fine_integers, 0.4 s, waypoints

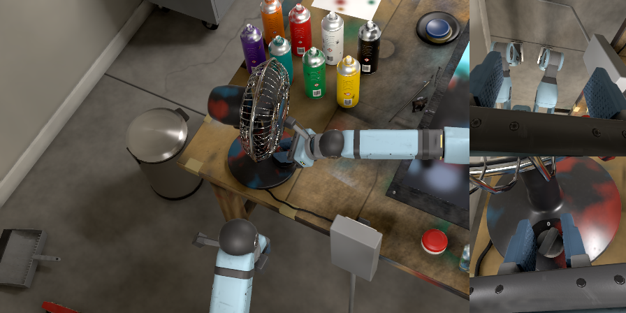R 735 -450 64, 83 19 -53, 22 -97 0, 31. L 587 -59 292, 0 0 -100, 0 -100 0, 94. Camera 244 227 1525, 36 -36 -86, -86 -49 -15
73479,-45015,6407,-26429,-3002,-14628,3050,58696,-5904,29187,-31415,-1,6,9400

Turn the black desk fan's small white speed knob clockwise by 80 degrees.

73457,-44944,6380,-27750,1026,-15461,50,58694,-5879,29210,-31411,-7,-3,9400
